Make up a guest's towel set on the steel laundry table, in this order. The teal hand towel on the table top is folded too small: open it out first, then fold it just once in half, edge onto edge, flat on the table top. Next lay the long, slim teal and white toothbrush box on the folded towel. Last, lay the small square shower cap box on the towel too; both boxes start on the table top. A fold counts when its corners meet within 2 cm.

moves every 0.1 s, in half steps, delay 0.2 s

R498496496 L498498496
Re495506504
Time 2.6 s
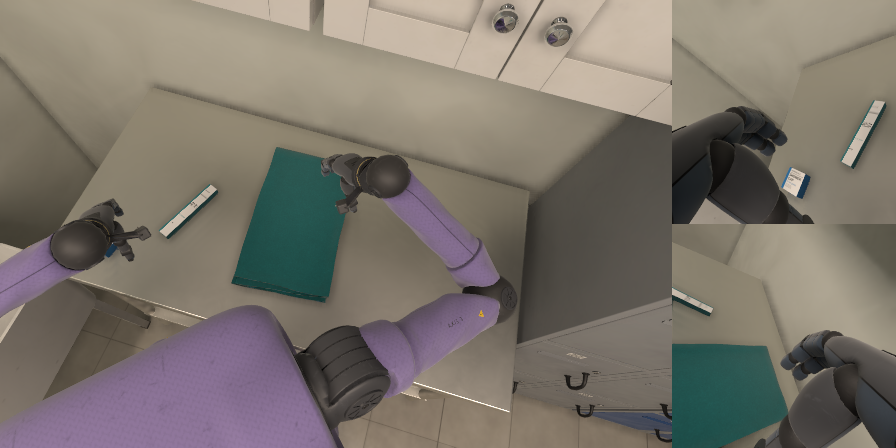C565 R514682357500600500453500588083t517489604i526592607m507592607e578671294 L404689331501600500548499412082t517511604i526408607m507408607e354658265

R500498496e491522504
Re485532506
Re479536511
R499496498e475536513
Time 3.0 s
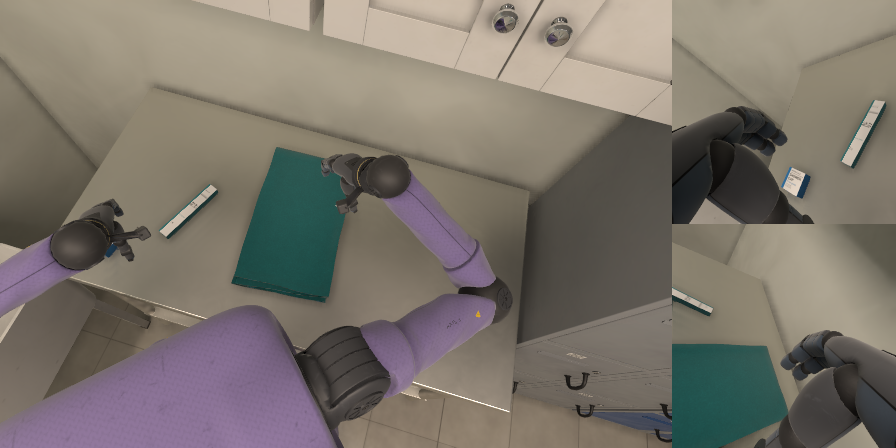C565 R514683357500600500452500588083t517489604i526592607m507592607e576675295 L404689331501600499548499412082t517511604i526408607m507408607e354658265

Re473536514
Re471538514
Re469538513
Re467536514 L501496497
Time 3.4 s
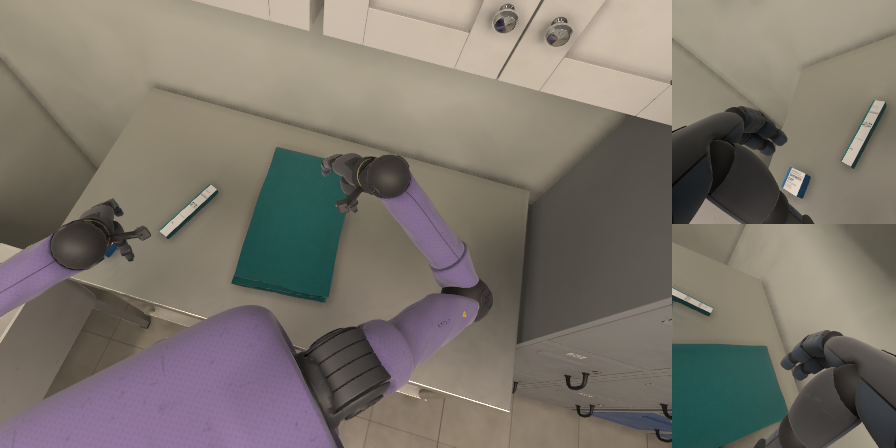C565 R514683357500600499452500588083t517489604i526592607m507592607e570683298 L404689331501600499548499412082t517511604i526408607m507408607e354658265

Rt500501500i500499500m500499500e462536514
R494502496502502499500t500511501i500489500m500489500e465532511
R487508495503504501500t500508502i500494501m500497500e474526505
R478520494503508501500t500506501i500496500m500496500e480526498
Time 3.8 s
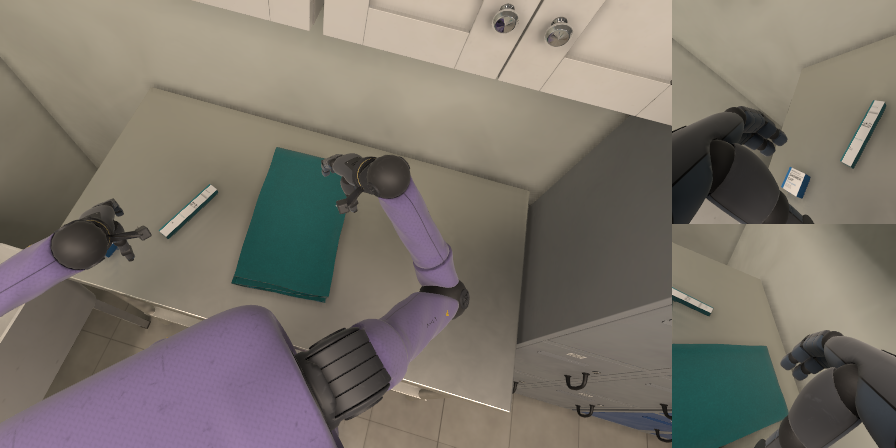C565 R513683357500600500453500588081t517492605i526589607m507589607e562691300 L404689331501600500548499412082t517511604i526408607m507408607e355658265

R467532495504514500500t500503500i500496500m500496500
R454546494507518501500i500496500m500496500
R443560490508520503500i500496500m500496500
R436568488510524502500t500512501i500492500m500496500
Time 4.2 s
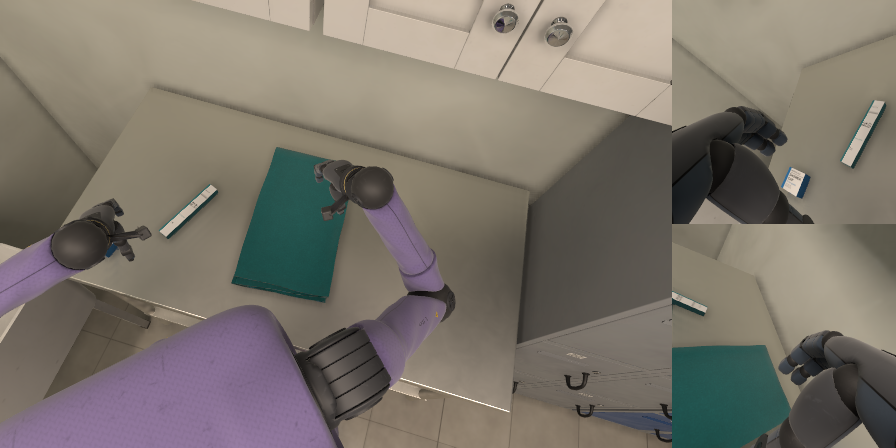C565 R506691357499600503462497592068t517499606i526583607m507583607e558697298 L404689331501600499548499412082t517511604i526408607m507408607e355658265

R432570490511526504500t500502500i500499500m500500499
R433568485511526504500t500498500m500500499
R435568480510524502500m500502500
R439566470512524502500
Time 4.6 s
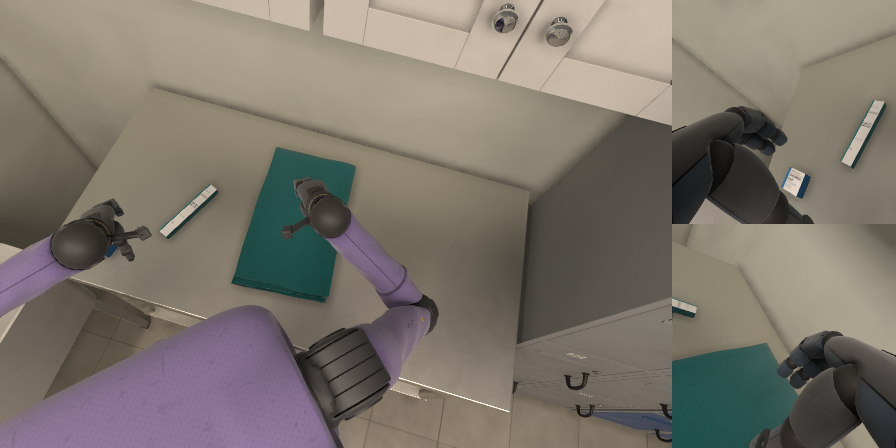C565 R492707355499599510480490597061t517503606i526580607m507580607e550707293 L404689331501600499548499412082t517511604i526408607m507408607e355658265

R441562460512524502500
R441558449512524502500
R442556442513524499500
R446556436513524499500
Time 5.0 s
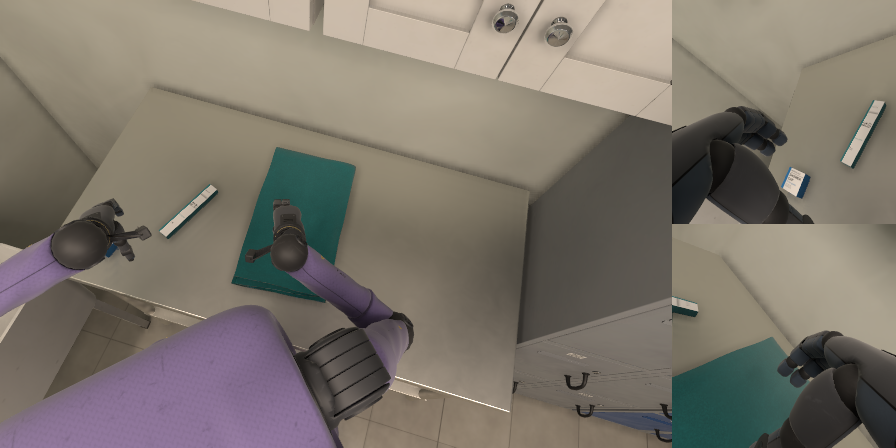C565 R478721347500598518498482598065t517500606i526581607m507581607e539717284 L404689331501600499548499412082t517511604i526408607m507408607e355658265

R449552437513522499500
R454546444511520500500
R461538454511516500500
R472528466506512499500e473508477
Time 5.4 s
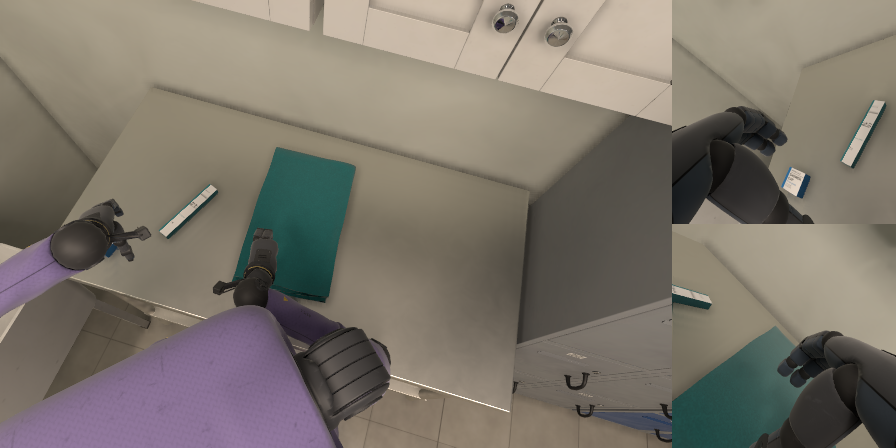C565 R467733334505596527514473595065t517500606i526581607m507581607e528723271 L404689331501600499548499412082t517511604i526408607m507408607e355658265

R483518477504508500500
R490508487
R497502493500502500500
hold
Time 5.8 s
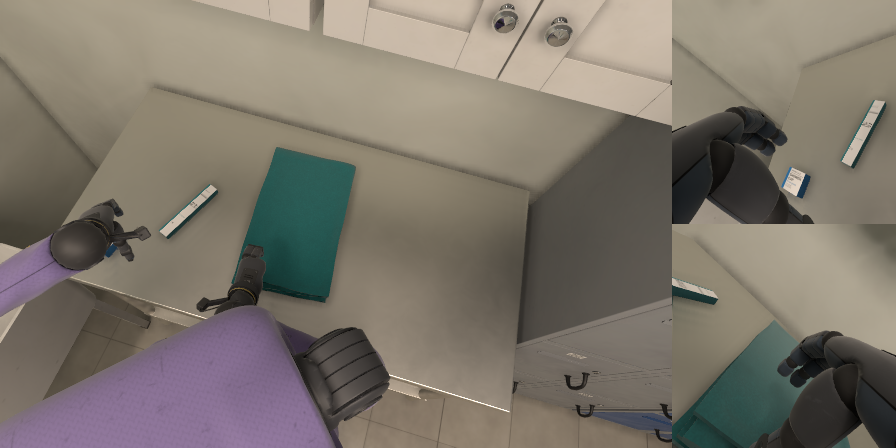C565 R462738329506595530520469593065t517500606i526581607m507581607e524724266 L404689331501600499548499412082t517511604i526408607m507408607e355658265

hold
hold
hold
R501496497
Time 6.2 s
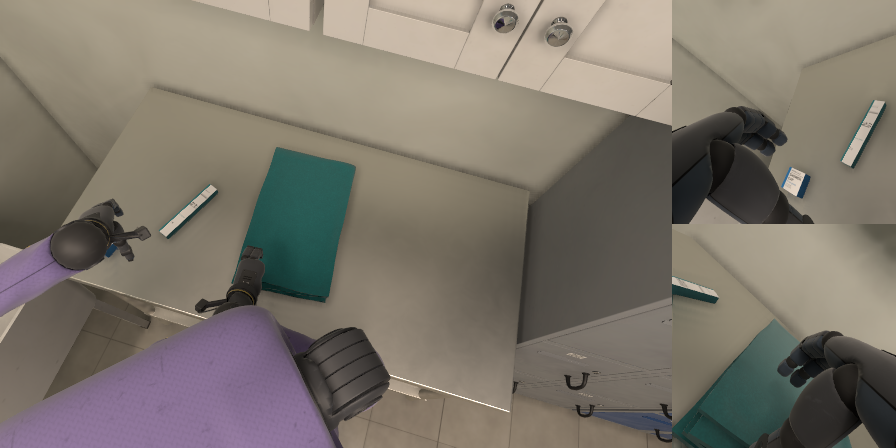C565 R462738329507595530521469593065t517500606i526581607m507581607e523724266 L404689331501600500548499412082t517511604i526408607m507408607e355658265

R501494497
hold
hold
R501500497
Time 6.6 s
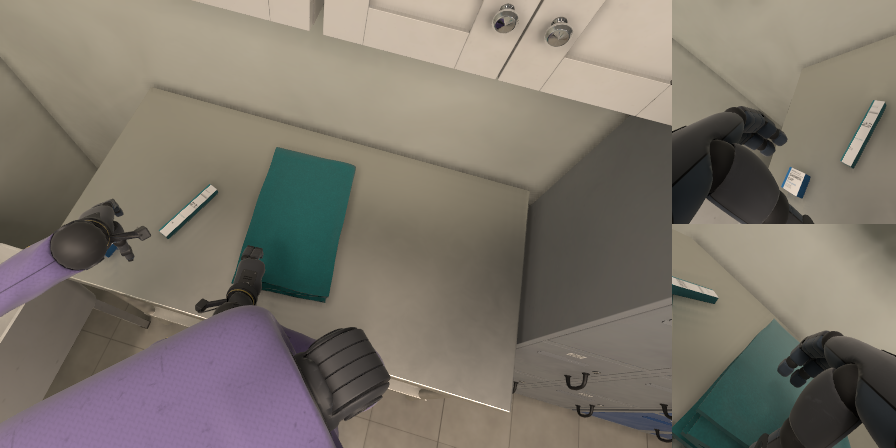C565 R462738329507595530521469593065t517500606i526581607m507581607e523724266 L404689331501600500548499412082t517511604i526408607m507408607e355658265

R501508497
R503520497
R503536497
R503546497
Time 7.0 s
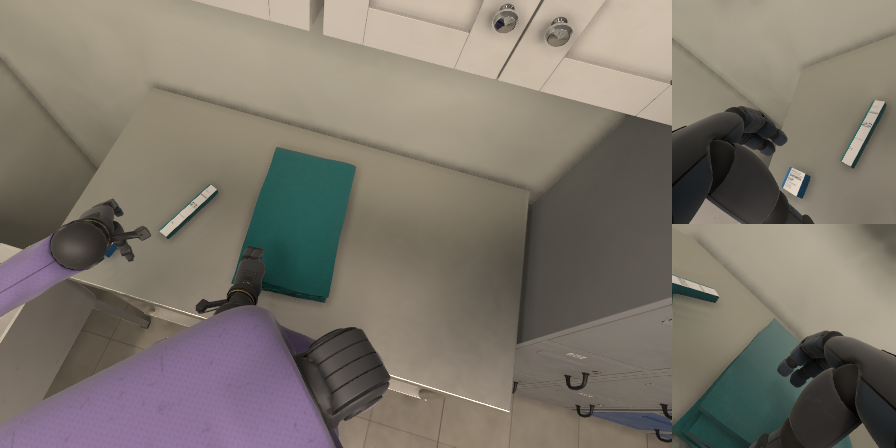C565 R463740328507595530521469593065t517500606i526581607m507581607e524724265 L404689331501600500548499412082t517511604i526408607m507408607e355658265

R503538497
R503526497
hold
R501502497
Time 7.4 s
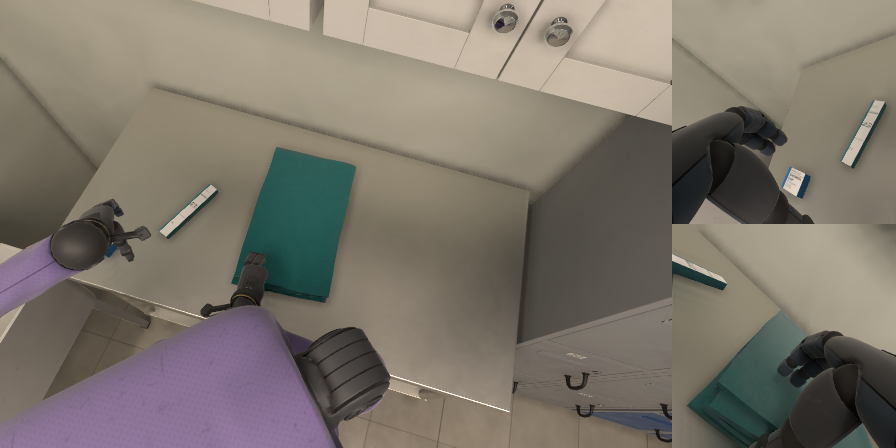C565 R463749328507595530521469593065t517500606i526581607m507581607e526724263 L404689331501600500548499412082t517511604i526408607m507408607e355658265

hold
hold
hold
R499500498
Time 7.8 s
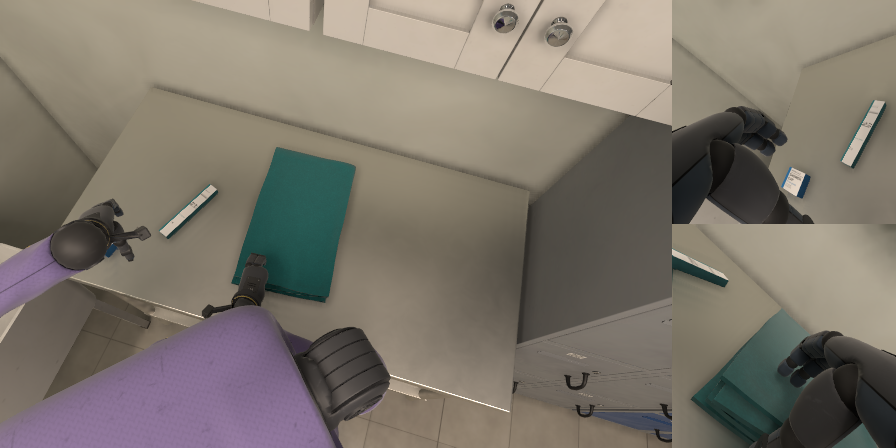C565 R463749328507595530521469593065t517500606i526581607m507581607e526724263 L404689331501600500548499412082t517511604i526408607m507408607e355658265

R499504498
R499506498
R501508497
R501508497
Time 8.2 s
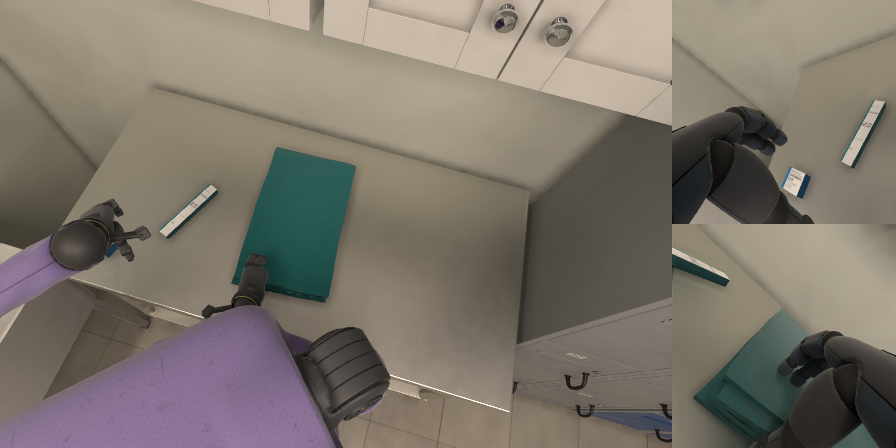C565 R463750328507595530520469593065t517500606i526581607m507581607e526724263 L404689331501600500548499412082t517511604i526408607m507408607e355658265

R501506497
R501498497
hold
hold
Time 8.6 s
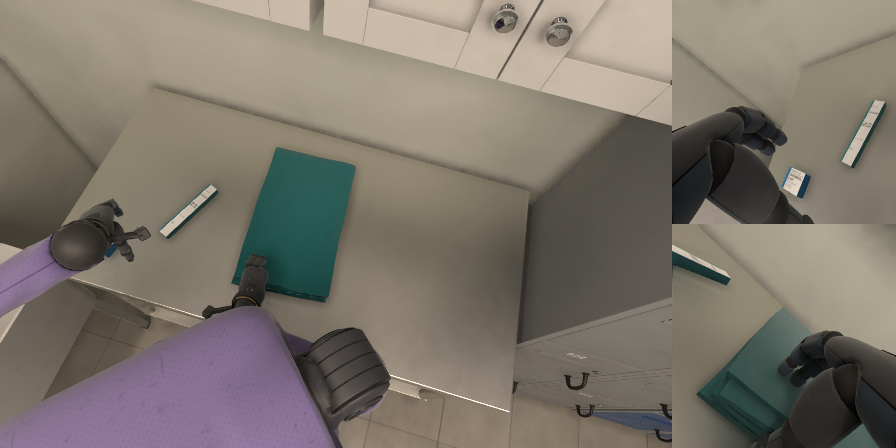C565 R463751328507595530521470593065t517500606i526581607m507581607e526724263 L404689331501600500548499412082t517511604i526408607m507408607e355658265

hold
hold
hold
R501496502490500502500
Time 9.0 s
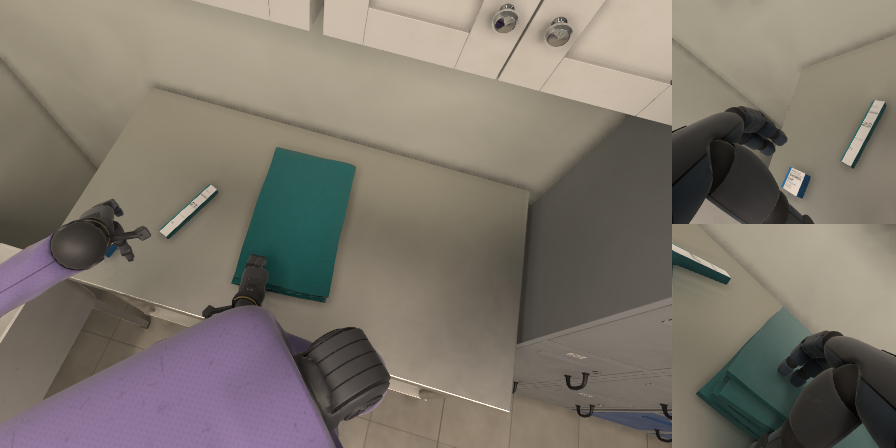C565 R463751328507595530521469593065t517500606i526581607m507581607e526724263 L404689331501600499548499412082t517511604i526408607m507408607e355658265

R502494506480500504500t500500499
R501494506476500506500
R500494504476498506500
R501494502484498503500
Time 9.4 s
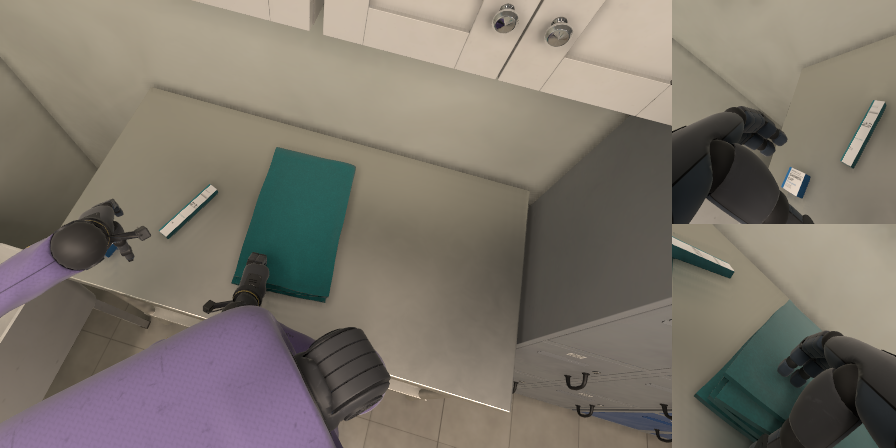C565 R463751329504598518521481596065t517500605i526581607m507581607e525724264 L404689331501600500548499412082t517511604i526408607m507408607e355658265

hold
Rt500500501
hold
Rt500507501i500496500m500496500
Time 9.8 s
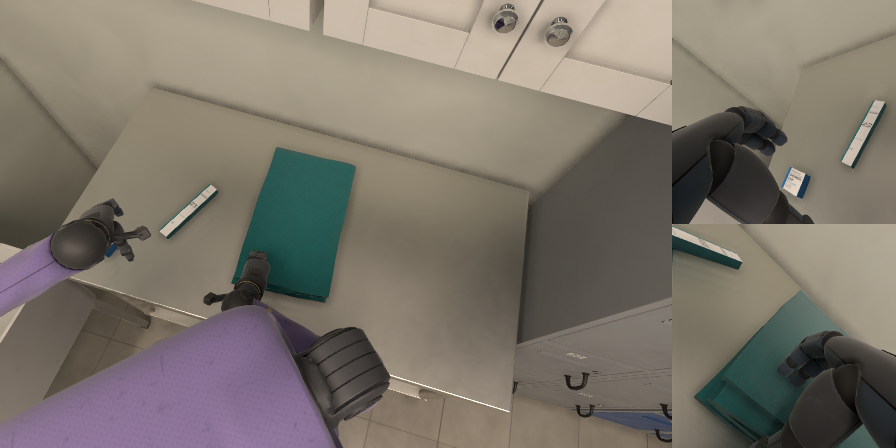C565 R463750329503599511521489597065t517500605i526581607m507581607e524724266 L404689331501600500548499412082t517511604i526408607m507408607e355658265

R503498501t500505500
R502498504500502500500i500496500m500496500
R502498506t500502500i500495500m500495500
R502496504t500503500i500495500m500495500
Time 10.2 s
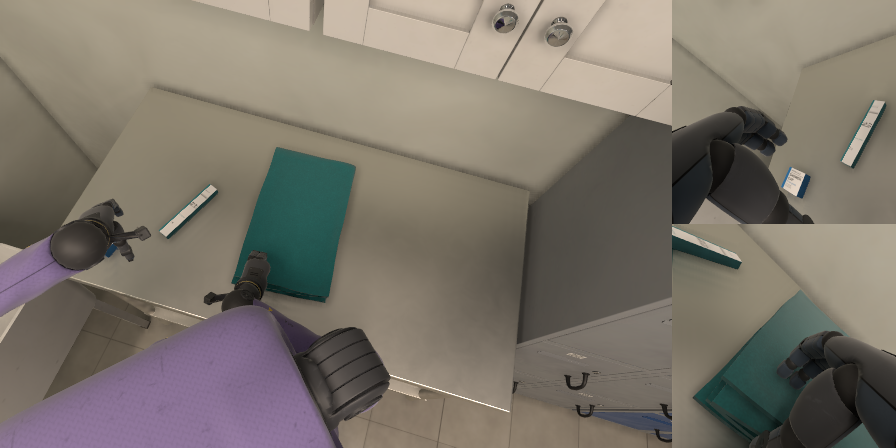C565 R464750330503599511521489597057t517505606i526577607m507577607e523724266 L404689331501600500548499412082t517511604i526408607m507408607e355658265

R502496504t500504500i500495500m500495500
R502496504i500495500m500495500
R502498506t500503500i500495500m500495500
R502498506t500503500i500495500m500495500
